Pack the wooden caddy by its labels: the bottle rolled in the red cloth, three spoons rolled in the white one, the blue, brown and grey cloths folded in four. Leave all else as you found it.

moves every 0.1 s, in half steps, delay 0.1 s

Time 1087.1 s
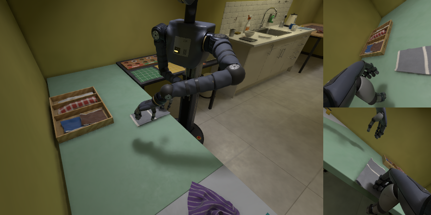C538 R507677483463590476426456449043t514498624i521556625m504557626r488556622l468591609e508647581 L481643420493600496596506474056t515488625i521418625m504417626r487417622l473415609e584576417

R506504505488500519500
R507504504488500519500
R507504504488500519500
R507504504488500519500
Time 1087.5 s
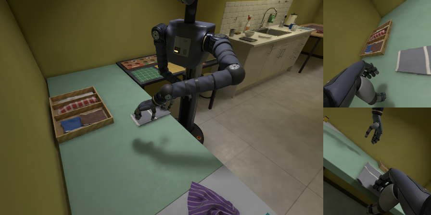C538 R509677484450581469434441453043t514498624i521556625m504556626r488556622l468591609e508647581 L481643420493600496596506474056t515488625i521418625m504417626r487417622l473415609e584576417

R504504505489500517500
R505504503490500515500
R505504503491500513500
R505504503493500510500
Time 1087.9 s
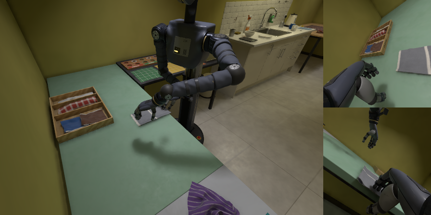C538 R510678484441571462442430459043t514498624i521556625m504556625r488556622l468591609e508647579 L481643420493600496596506474056t515488625i521418625m504417626r487417622l473415609e584576417

R504504502495500506500
R502504501498500504500
hold
hold
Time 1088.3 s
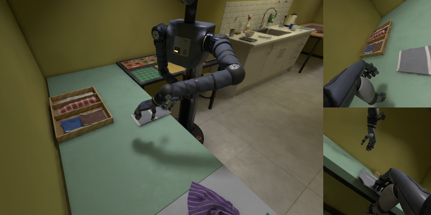C538 R510678485438567460445426461044t514498624i521557626m504556626r488556622l468591609e508647579 L481643420493600496596506474056t515488625i521418625m504417626r487417622l473415609e584576417

R497502501500500500500t503517500
Rt503522501
Rt503522500
Rt502516500
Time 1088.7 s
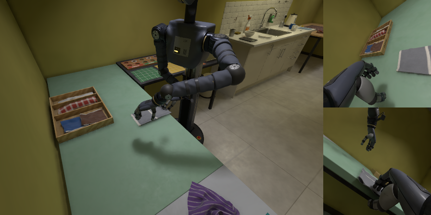C538 R510678485438567460445426461024t517518625i521557626m504556626r488556622l468591609e508647579 L481643420493600496596506474056t515488625i521418625m504417626r487417622l473415609e584576417

hold
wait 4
R500502500
R502502501
R503502504
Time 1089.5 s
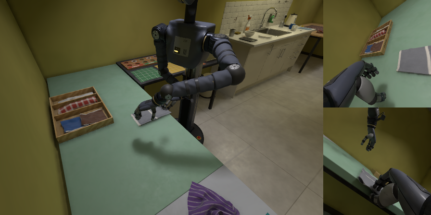C538 R510678485438567460445426461014t518527625i521557626m504556626r488556622l468591609e508647579 L481643420493600496596506474056t515488625i521418625m504417626r487417622l473415609e584576417

R503502504
R503502504
R504504502
hold
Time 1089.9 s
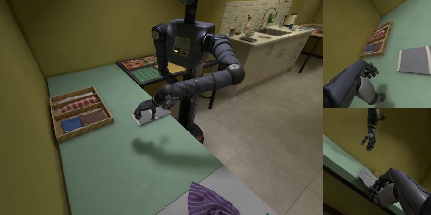C538 R511678485438567460445426461015t518527625i521557626m504557626r488556622l468591609e508647579 L481643420493600496596506474056t515488625i521418625m504417626r487417622l473415609e584576417

hold
hold
Rt500511499
hold
R499502502t501512499
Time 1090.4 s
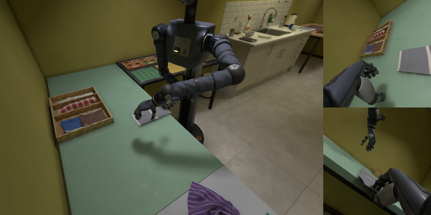C538 R511678485437567460445426461008t518535624i521558626m504557626r488556622l468591609e508647579 L481643420493600496596506474056t515488625i521418625m504417626r487417622l473415609e584576417

Rt501508499
hold
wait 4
R502500501t496503500i500493499m500494499r500494500l505495500
R502498501l505495500
